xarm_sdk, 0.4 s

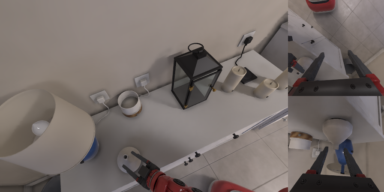R 795 -37 100, 87 -16 -47, 18 98 0, 52. L 688 186 164, 0 0 -100, 0 100 0, 80. Camera 637 -18 736, 30 -45 -84, -92 -38 -12
right.set_servo_cartesian([794.8, -36.7, 100.1, -179.4, 62.2, 170.0])
right.set_gripper_position(553)
left.set_servo_cartesian([688.1, 185.6, 164.4, 180.0, -0.1, -180.0])
left.set_gripper_position(850)

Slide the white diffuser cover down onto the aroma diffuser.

right.set_servo_cartesian([821.1, -43.3, 86.2, -180.4, 61.9, 169.7])
right.set_gripper_position(446)
left.set_servo_cartesian([688.0, 185.5, 164.3, 180.0, -0.1, -180.0])
